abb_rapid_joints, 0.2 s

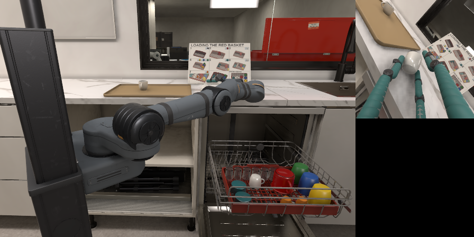R joints 75 -79 79 20 56 95 -34, 654 176 743, 11 99 -12, 4 12 99, 60. Torso joints 590. Base. Camera -113 -624 958, 55 77 -33, 81 -58 0
MoveAbsJ [75.5,-79.4,79.1,19.7,56.0,94.5,-34.2], vmax, fine, tool0;
g_MoveTo 59.5;
Set_torso [590.4];
Set_base [0.0,0.0,0.0];

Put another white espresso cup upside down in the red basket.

MoveAbsJ [75.3,-79.0,78.0,19.8,55.6,94.9,-33.4], vmax, fine, tool0;
g_MoveTo 20.8;
